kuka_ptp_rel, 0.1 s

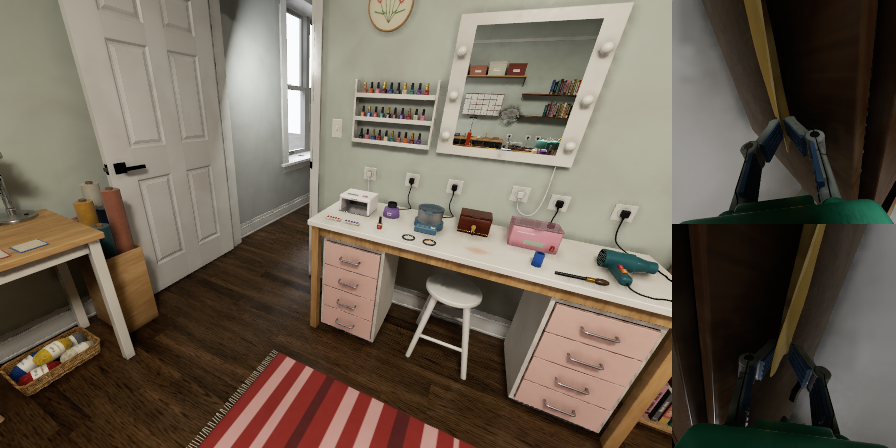R joints 108 -6 41 88 -137 -54 37, 652 1 980, 83 2 -56, 56 1 83, 15. L joints 111 11 36 102 -150 -55 42, 647 148 980, 83 2 -56, -56 -2 -83, 4. Torso joints 399. Base. Camera 2959 -289 1353, -82 -41 -40, -46 89 5

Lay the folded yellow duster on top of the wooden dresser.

R: PTP_REL {A1 0.03, A2 0.00, A3 0.02, A4 0.07, A5 0.00, A6 -0.04, A7 0.02}
R: GRIP(24.1)
L: GRIP(24.0)
